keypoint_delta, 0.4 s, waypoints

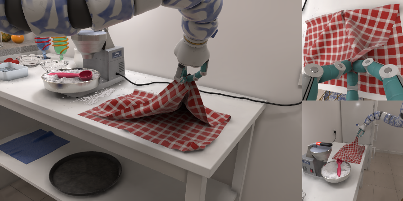R 107 226 776, -2 81 58, 34 55 -76, 2, tips 0 -10 144, 8 4 143, -7 4 143. Camera 406, 1 36 93, 100 -3 0

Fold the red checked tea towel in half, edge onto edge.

R513564427494439554509487525t500525482i469482471m531482470
